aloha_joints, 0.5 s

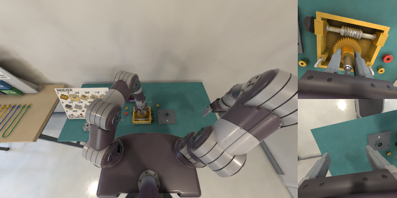R joints 45 -9 39 109 0 41 -45, 267 -392 305, 0 0 -100, 0 100 0, 94. L joints -21 40 39 88 0 13 23, 395 61 68, 0 0 -100, -3 100 0, 35. Torso joints 870. Base. Head 0 57. Camera 13 -1 873, 54 0 -84, 0 -100 0
[-0.364, 0.705, 0.682, 1.535, -0.002, 0.222, 0.393, 0.37, 0.784, -0.161, 0.684, 1.901, 0.008, 0.715, -0.791, 1.00, 0.870, 0.000, 0.000, 0.000, -0.002, 0.995]

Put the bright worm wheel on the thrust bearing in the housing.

[-0.364, 0.706, 0.681, 1.534, -0.001, 0.224, 0.392, 0.58, 0.784, -0.161, 0.684, 1.901, 0.008, 0.715, -0.790, 1.00, 0.870, 0.000, 0.000, 0.000, -0.002, 0.995]
